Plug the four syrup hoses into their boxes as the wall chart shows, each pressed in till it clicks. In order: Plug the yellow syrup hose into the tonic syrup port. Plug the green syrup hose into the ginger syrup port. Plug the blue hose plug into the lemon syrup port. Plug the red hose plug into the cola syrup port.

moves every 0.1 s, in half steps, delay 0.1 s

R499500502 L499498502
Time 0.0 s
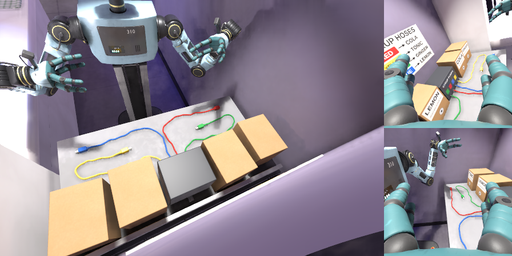C558 R415616372594507532532501405112t519434631i519566631m481566631r481434631e345669402 L529605403444507417427543553112t519566631i519434631m481434631r481566631e535671466

R499494502 L499494502
R499482502e500482500 L499482502e500482500
R499464502e500464500 L499464502e498466499
R498446504e500448500 L498446504e500448500
R498432504e499438493 L498434504e507438499
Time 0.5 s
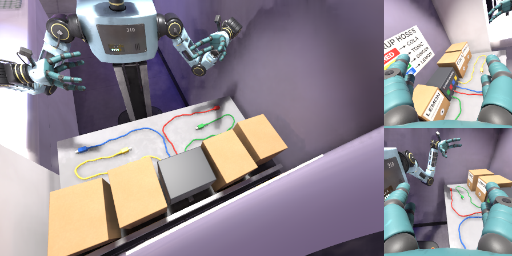C558 R415612372594507532532502405112t519434631i519566631m481566631r481434631e345665402 L529600403444507417427543553112t519566631i519434631m481434631r481566631e535667466

R498432504e499438493 L498432504e507436499
R499436502e500440496 L499436502e505438498
R499442502e501442498 L499440502e501442498
R499444502e500444500 L499442502e500444500
R498448504e501446503 L498448504e496448500
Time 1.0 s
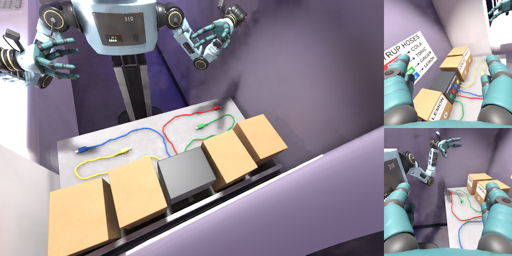C558 R415599372594507532532502405112t519434631i519566631m481566631r481434631e345653401 L529588403444507418427543553112t519566631i519434631m481434631r481566631e536654466

R498460504e503454508 L498460504e489456504
Re503470508
R499490502
hold
hold
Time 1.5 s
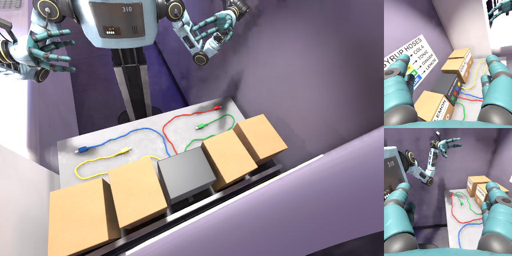C558 R415594372594507532532502405112t519434631i519566631m481566631r481434631e345647402 L529583403444507417427543553112t519566631i519434631m481434631r481566631e534649466

hold
hold
hold
B504495497
B512485491
B522472484
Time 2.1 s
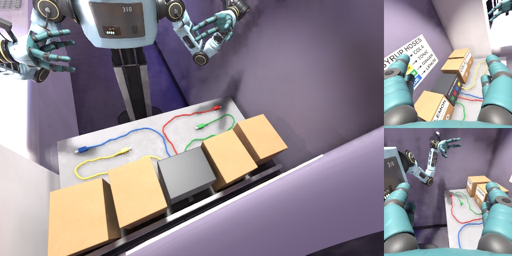C558 R414594372595507532532501405112t519434631i519566631m481566631r481434631e342647400 L528583402443507418427543553112t519566631i519434631m481434631r481566631e533649462

B528464480
B529462479
B525467481
L505498509 B516479487
hold
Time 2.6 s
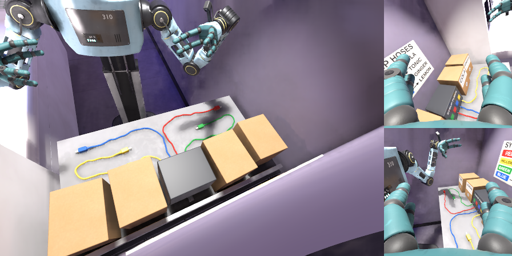C558 R392595352597506525525502403112t519434631i519566631m481566631r481434631e326647389 L508583375438508422432543559112t519566631i519434631m481434631r481566631e519649439

hold
hold
hold
hold
hold
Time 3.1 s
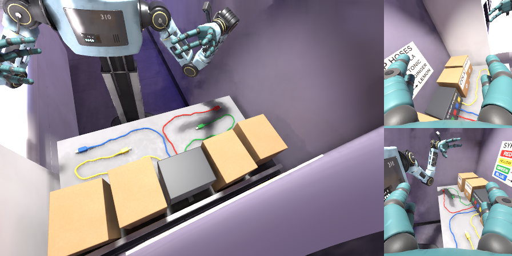C558 R394594355597507525525501403112t519434631i519566631m481566631r481434631e326647389 L510583377438507422431543559112t519566631i519434631m481434631r481566631e520649439

hold
hold
hold
hold
hold
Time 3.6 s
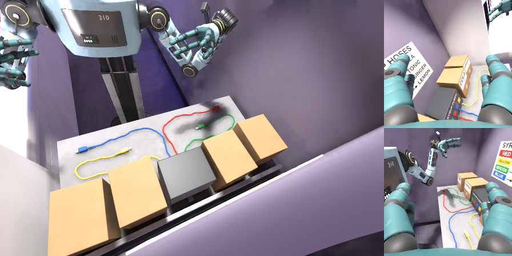C558 R393594354597507525525501403112t519434631i519566631m481566631r481434631e326647389 L509583377438507422432543559112t519566631i519434631m481434631r481566631e520649439

hold
hold
hold
L499498504499500502500
L494496500502502507500
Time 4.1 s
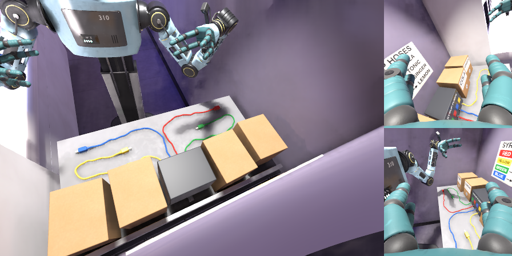C558 R393594354597507525525502403112t519434631i519566631m481566631r481434631e326647389 L509583376438507422432543559112t519566631i519434631m481434631r481566631e520649439

L486492497507506516500
L475486492511510526500
L466480489518516537500
L456474487524520548500
L450470485532526560500e504496495
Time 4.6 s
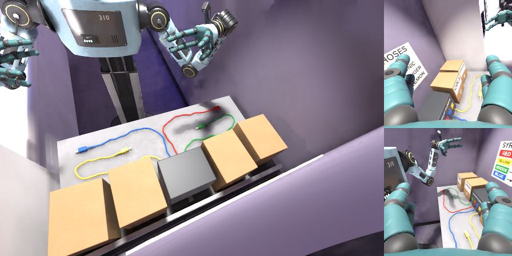C558 R393594354597507525525502403112t519434631i519566631m481566631r481434631e326647389 L505580375432502426430528565112t519566631i519434631m481434631r481566631e520648437

L442464484541532572500e501498496
L438462482551538582500
L434458483564544589500
L433456480576552596500
L432454477588560603500
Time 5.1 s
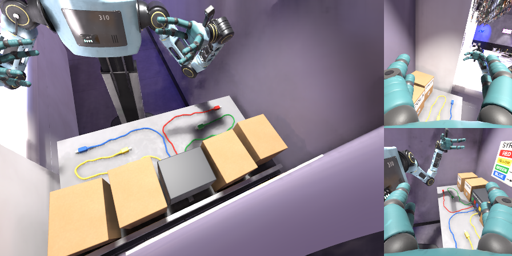C558 R393594354597507525525502403112t519434631i519566631m481566631r481434631e326647389 L493573371420485442448469580112t519566631i519434631m481434631r481566631e520648436

L436456473601568608500
L438460467613576611500
L443468458625584614500
L447476449636592613500
L452490436646600615500e498500489
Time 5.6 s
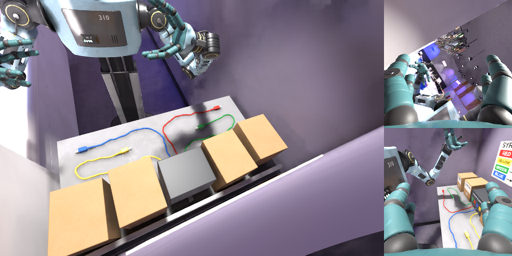C558 R393594354597507525525502403112t519434631i519566631m481566631r481434631e326647389 L480564364418456462531412535112t519566631i519434631m481434631r481566631e521647434

L455506424654606616500e496500488
L455528412661610617500e494502489
L451552401664610618500e497500492
L445578395668610620500e498500493
L441604389670606625500e501498492
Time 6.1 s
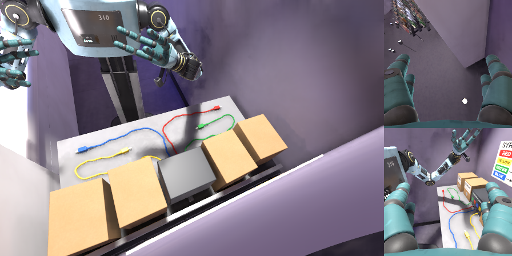C558 R393594354597507525525502403112t519434631i519566631m481566631r481434631e326647389 L471567347436436457563488423112t519566631i519434631m481434631r481566631e520647431

L435626382675598633500e500496483
L429642373678578638500
L425648374673552628500
L417650388662528602500e495474425
L410654417651512574500e496464417
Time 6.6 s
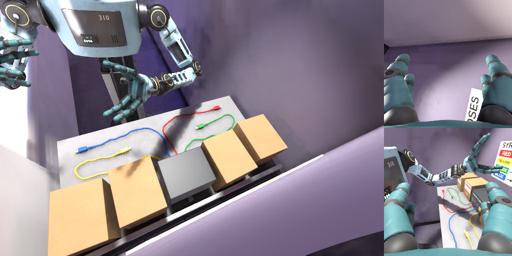C558 R393594354597507525525502403112t519434631i519566631m481566631r481434631e326647389 L459592321455458421473590467112t519566631i519434631m481434631r481566631e518646423

L406662455643504547500e497456415
L408668494635498527500e495452419
L417668530629496512500e494450422
L432660557619492497500e492450428
L455646577608490487500e491450434
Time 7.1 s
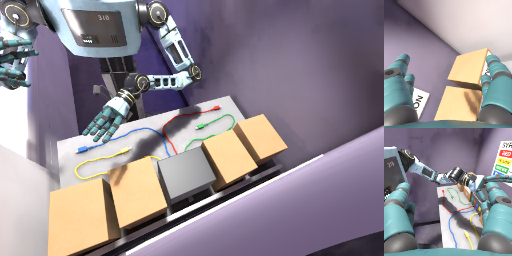C558 R393594354597507525525502403112t519434631i519566631m481566631r481434631e326647389 L441626314458527413445568548112t519566631i519434631m481434631r481566631e516639408

L475628587597488478500e489452440
L495608590584488471500e490454449
L509586587573488468500e490458455
L518568580560490468500e489464463
L522550569548490471500e490470470
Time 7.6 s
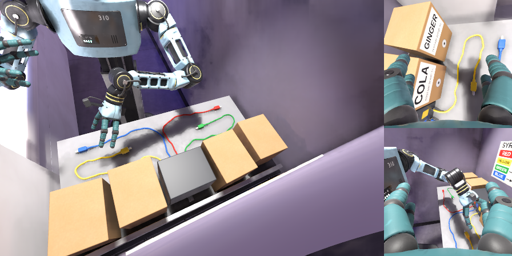C558 R393594354597507525525502403112t519434631i519566631m481566631r481434631e326647389 L437652331473578443447537576112t519566631i519434631m481434631r481566631e515630399

L524534554535492475500e492474476
L519522540524494482500
L511512526516496487500
hold
hold
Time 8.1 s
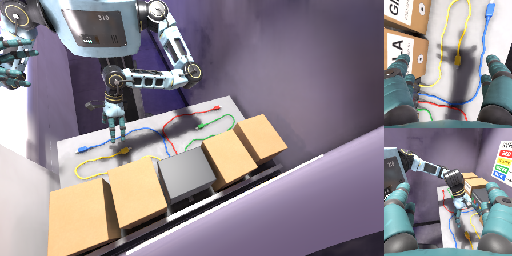C558 R393594354597507525525502403112t519434631i519566631m481566631r481434631e326647389 L441658341488591460447528580112t519566631i519434631m481434631r481566631e514627396

hold
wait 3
L503498503
hold
hold
L501498503
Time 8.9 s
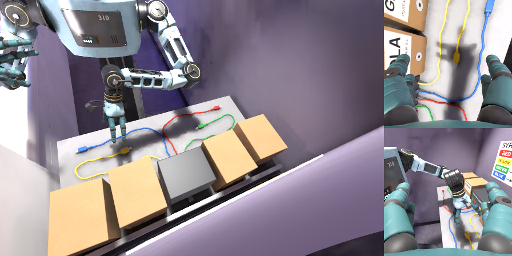C558 R393594354597507525525502403112t519434631i519566631m481566631r481434631e326647389 L441658341488591461448528580112t519566631i519434631m481434631r481566631e514627396

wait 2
L501520503503500499500t500490500i500510500m500510500r500491500
L501542503505500498500t500488500i500512500m500512500r500488500
L499570502508500497500t500489500i500511500m500511500r500489500
L499586502510500495500t500489500i500511500m500511500r500489500
L499596502514500492500t500489500i500511500m500511500r500489500
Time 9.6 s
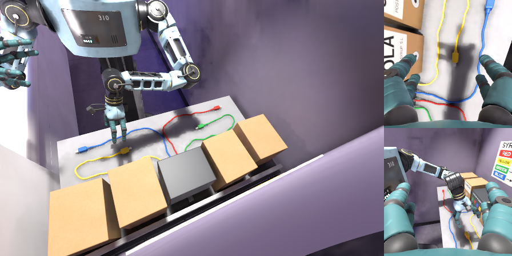C558 R393594354597507525525502403112t519434631i519566631m481566631r481434631e326647389 L441665341490593464448526581091t519553631i519446631m481446631r481554631e512630397

L500596500516500491500t500489500i500511500m500511500r500489500
L499586502514500492500t500491500i500511500m500511500r500489500e479518498
L499572502510500495500t500496500i500504500m500504500r500496500
L501546503t500497500i500504500m500504500r500496500
Lt500496499i500505499m500505499r500495499
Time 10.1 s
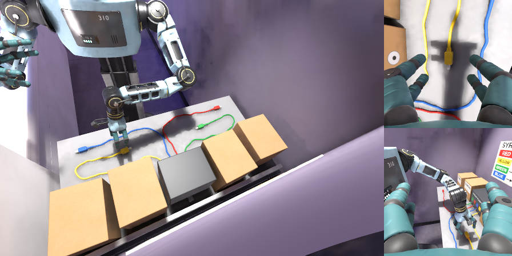C558 R393594354597507525525502403112t519434631i519566631m481566631r481434631e326647389 L441683341494596473449520583064t519540631i519459632m481459632r481541632e508634397

Lt500487498i500519497m500519497r500481497
Lt500496499i500507499m500507499r500493499
L501500503t500504500i500496500m500496500r500504500
Li500491501m500491501r500509501
Lt500505501
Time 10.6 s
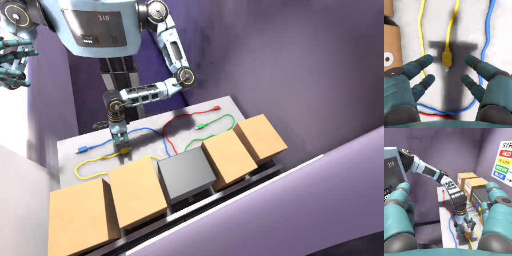C558 R393594354597507525525502403112t519434631i519566631m481566631r481434631e326647389 L441685341494596473449520584053t519535630i519466631m481466631r481534631e508634397

hold
L500502500501500498500t500493500i500507500m500507500r500494500
L497516490509500495500t500496500i500506500m500506500r500494500
L495534479519500490500t500484497i500525495m500525495r500475495
L494544472529498486500t500495500i500505500m500505500r500495500
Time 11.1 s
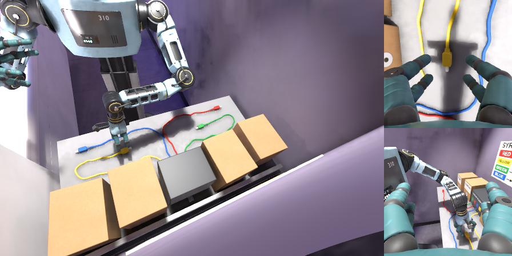C558 R393594354597507525525502403112t519434631i519566631m481566631r481434631e326647389 L441687339497597477449518584043t519531631i519472630m481472630r481529630e506634395

L492546471535498482500t500496501i500502501m500502501r500497501
L494542478537496482500t500491498i500513497m500513497r500487497
L493540484534498483500t500479493i500531487m500531487r500469487
L497538490527498485500t500501501i500496501m500496501r500504501
L498540495520498488500t500509503
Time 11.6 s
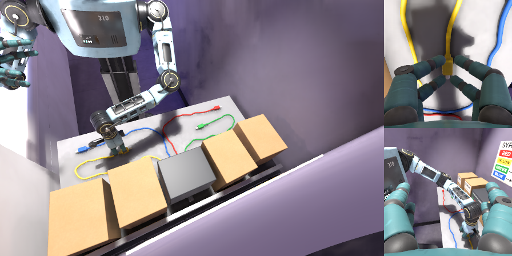C558 R393594354597507525525502403112t519434631i519566631m481566631r481434631e326647389 L439697335508600502449503586005t519514627i519493625m481492626r481508626e489633388

L501538498
L502532501
L502522501
L501510503r500501500
hold
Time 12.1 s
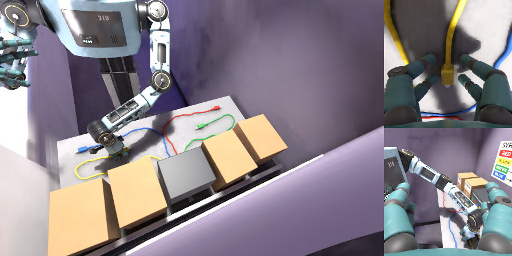C558 R393594354597507525525502403112t519434631i519566631m481566631r481434631e326647389 L439703334511599507448500586035t519526631i519474631m481474631r481526631e483634387

hold
hold
L501500503t500495500i500505500m500505500r500495500
L501502503
Lt500495500i500505500m500505500r500495500
Lt500495500i500505500m500505500r500495500
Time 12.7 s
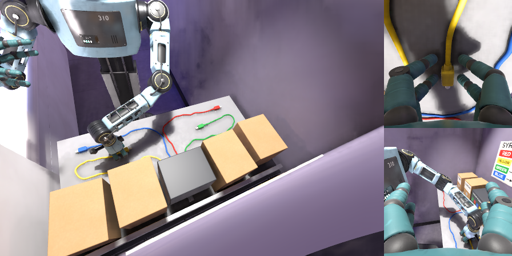C558 R393594354597507525525502403112t519434631i519566631m481566631r481434631e326647389 L439703334511599506448500586027t519521631i519478631m481478631r481522631e483634387

Lt500495500i500505500m500505500r500495500
Lt500495500i500505500m500505500r500495500
Lt500495500i500505500m500505500r500495500
Lt500495500i500505500m500501500r500500499
Lt500495500i500505500r500500499
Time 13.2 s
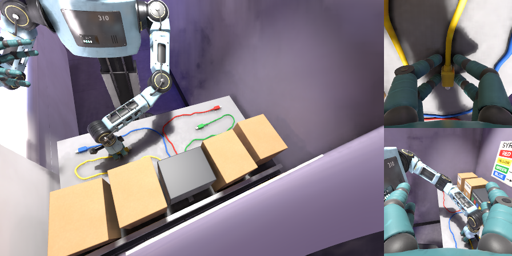C558 R393594354597507525525502403112t519434631i519566631m481566631r481434631e326647389 L439703334511599506448500586013t519514631i519485631m481482632r481518632e483634387

Lt500495500i500505500m500500499
Lt500495500i500505500
Lt500495500i500506500
Lt500494499i500507499
Lt500491496i500513494m500511496r500490497
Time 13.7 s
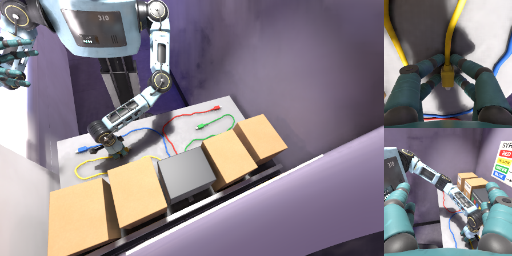C558 R393594354597507525525502403112t519434631i519566631m481566631r481434631e326647389 L439703334511599506448500586006t519510632i519488633m481481631r481518631e483634387

Lt500477487i500533480m500532484r500469485
Lt500467476i500546461m500545467r500455468
Lt500463472i500549453m500548460r500453461
hold
L503490503i500548454
L506472502
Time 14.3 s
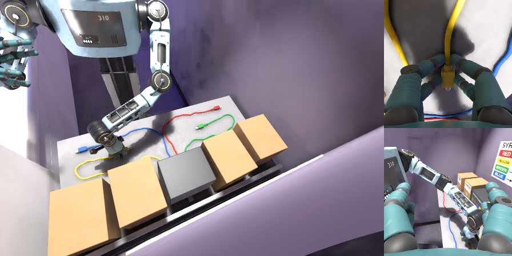C558 R393594354597507525525502403112t519434631i519566631m481566631r481434631e326647389 L439703335511599506448500586004t519509632i519489632m481485630r481516630e484634387

L511448504500502500500
L522426509500504500500e542476493
L546416520499510502500
L575416534497516503500
L597428542490526505500
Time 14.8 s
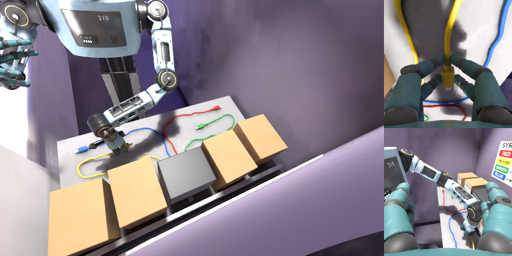C558 R393594354597507525525502403112t519434631i519566631m481566631r481434631e326647389 L445690337511599505452501588004t519509632i519489632m481485630r481516630e494630388

L608446549482532508500
L609464551476538508500
L604478552472538506500
L600488552469538503500
L600496552468538498500e609466605
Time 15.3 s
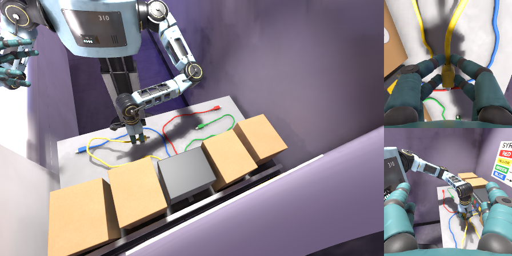C558 R393594354597507525525502403112t519434631i519566631m481566631r481434631e326647389 L466682345505599485475516595004t519509632i519489632m481485630r481516630e521628403

L602500553469538492500
L605502554473538487500
L612502555479540481500
L616502554488540476500
L621504554496540473500
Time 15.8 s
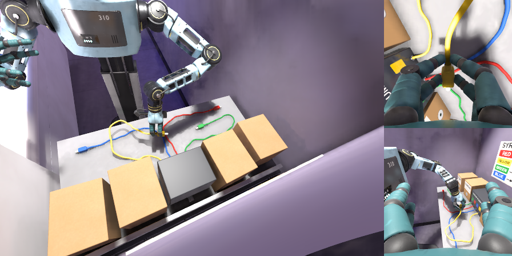C558 R393594354597507525525502403112t519434631i519566631m481566631r481434631e326647389 L487682355507594466503534594004t519509632i519489632m481485630r481516630e538619426

L623504554503540471500
L623504554508540469500
L623502553512540468500
L623502553514538469500
L625502553516538470500
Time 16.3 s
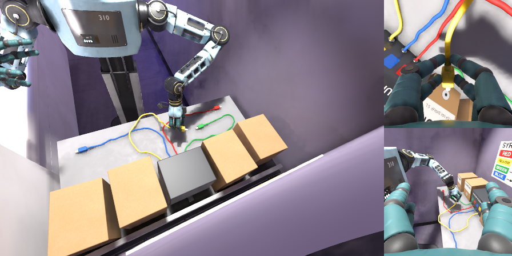C558 R393594354597507525525502403112t519434631i519566631m481566631r481434631e326647389 L512683366517593467536526590004t519509632i519489632m481485630r481516630e544607443

L625502553517538472500
L626500551520540476500
L624498551524540482500
L624496551528540489500
L623494548529540496500
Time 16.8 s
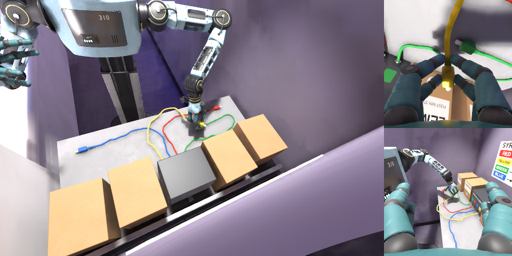C558 R393594354597507525525502403112t519434631i519566631m481566631r481434631e326647389 L537684377523594475562506578004t519509632i519489632m481485630r481516630e544597456

L623494548529540503500
L624496546527542508500
L623502548523544511500
L625512547516544513500
L627522548511542511500
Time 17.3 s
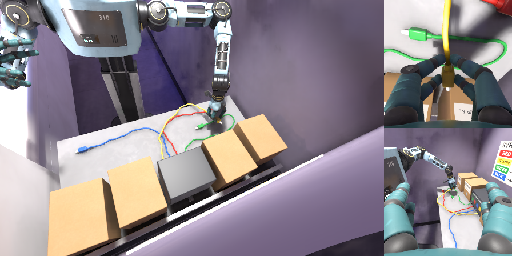C558 R393594354597507525525502403112t519434631i519566631m481566631r481434631e326647389 L562684386511599487582498557004t519509632i519489632m481485630r481516630e543593459

L624532544505536509500
L614536534503526503500
L595536516500516500500
L571532495501510498500
L546522486
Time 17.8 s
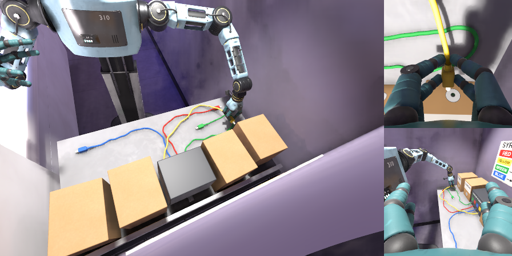C558 R393594354597507525525502403112t519434631i519566631m481566631r481434631e326647389 L584691392505599488591501542004t519509632i519489632m481485630r481516630e544599454

L522512487
hold
hold
hold
hold
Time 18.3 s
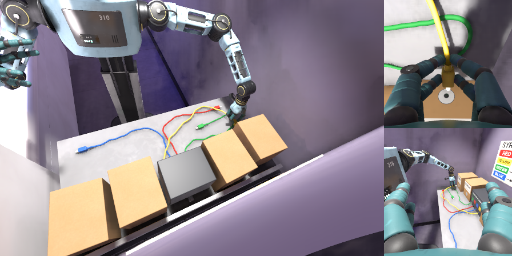C558 R393594354597507525525502403112t519434631i519566631m481566631r481434631e326647389 L587693390505599488591500541004t519509632i519489632m481485630r481516630e544601451

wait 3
L497498501
hold
L497498501
hold
hold
L503500488502502501500
L506500474504504501500
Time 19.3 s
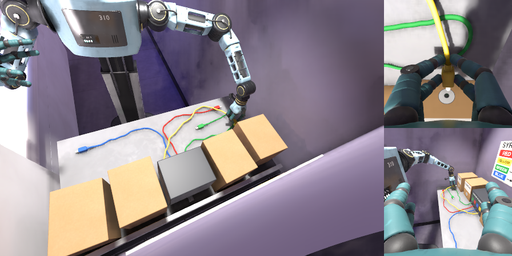C558 R393594354597507525525502403112t519434631i519566631m481566631r481434631e326647389 L587693389505599489591500541004t519509632i519489632m481485630r481516630e544602450

L509500465506506502500
L509500465
L509500471
L509498478e501512466
L508498480
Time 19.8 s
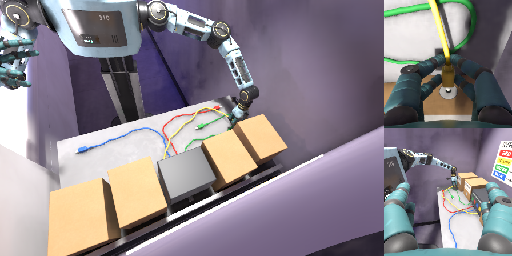C558 R393594354597507525525502403112t519434631i519566631m481566631r481434631e326647389 L589694383504600491592500539004t519509632i519489632m481485630r481516630e544607443

L507498481
L508498480
L507498477
L508498473
L510498476
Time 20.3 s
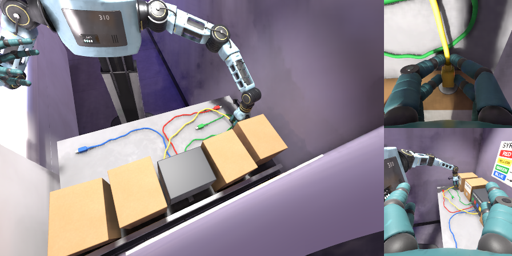C558 R393594354597507525525501403112t519434631i519566631m481566631r481434631e326647389 L591694380504600492592500539004t519509632i519489632m481485630r481516630e543608438

hold
hold
hold
hold
L503500488498500499500
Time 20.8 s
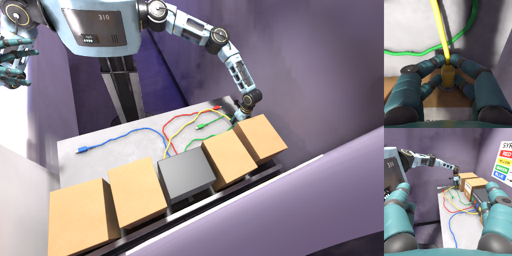C558 R393594355597507525525501403112t519434631i519566631m481566631r481434631e326647389 L591694379504600492592500539004t519509632i519489632m481485630r481516630e543609436

hold
L503500486
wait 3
L500500496
L496500505
L495500507
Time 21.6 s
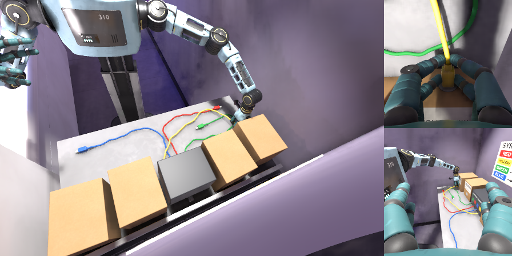C558 R393594355597507525525501403112t519434631i519566631m481566631r481434631e326647389 L591694379504600492592500539004t519509632i519489632m481485630r481516630e543609436

hold
Lm500546461
hold
hold
hold
Lt499468477i500544461m500543467r500457467
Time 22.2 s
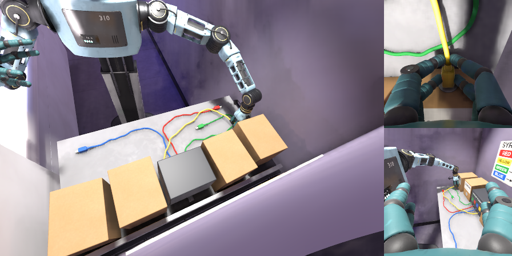C558 R393594354597507525525502403112t519434631i519566631m481566631r481434631e326647389 L591694379504600491592500539004t519509632i519489632m481485630r481516630e544608438

Lt499489492i500522486m500522488r500478488
Lt499518499i500486499m500489500r500510500
Lt500528500i500472500m500477501r500522501
Lt500531500i500468500m500473501r500524501
Lt500516500i500479500m500482500r500517500
Lt500504500i500492500m500493500r500506500
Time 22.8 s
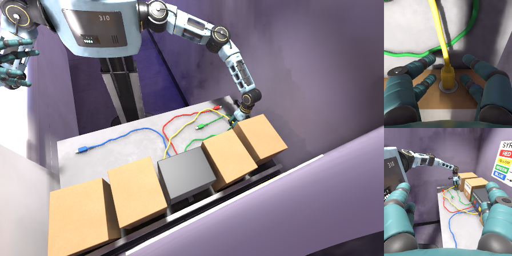C558 R393594354597507525525502403112t519434631i519566631m481566631r481434631e326647389 L591694380504600491592500539057t519538631i519464631m481464631r481536631e544608439

Li500499500m500499500r500501500
L493486506i500501500m500501500
L487468516
L476450527499506497500
L463442533498516495500
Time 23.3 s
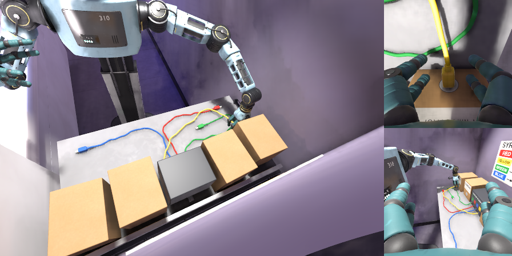C558 R393594354597507525525502403112t519434631i519566631m481566631r481434631e326647389 L590691381504600491592499539062t519539631i519461631m481461631r481539631e544605443

L455450532496526488500
L454464525495532481500
L454480519493536474500
L454490512494538472500
L453494510495538470500
